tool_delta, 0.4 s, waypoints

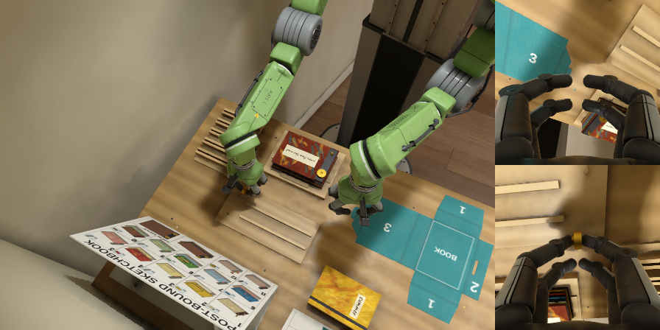R -89 981 436, -1 100 0, -85 -1 53, 8, tips 18 -12 146, 18 12 146, -18 9 145, -18 -9 145. L 176 897 330, 0 100 0, -100 0 7, 12, tips 18 14 131, 18 -14 131, -18 -14 131, -18 14 131. Base. Camera 1014, -8 89 45, 100 9 0

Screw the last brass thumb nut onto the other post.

R470466501501500495492t500503499i500496499m500499499r500501499 L501500500500500500499t500500500i500500500m500500500r500500500 B500500500
